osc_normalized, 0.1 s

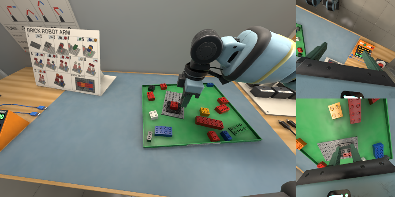R 509 -181 66, 0 0 -100, -95 30 0, 30. L 334 350 319, 0 0 -100, 0 100 0, 110. Base. Head -5 45. Camera 244 -7 363, 70 -6 -71, -9 -100 0

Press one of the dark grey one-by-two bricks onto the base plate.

[0.003, -0.004, -0.028, 0.000, -0.001, -0.005, 0.97, 0.000, 0.000, 0.000, 0.000, 0.000, 0.000, -1.00, 0.000, 0.000, 0.000, 0.000, 0.000]
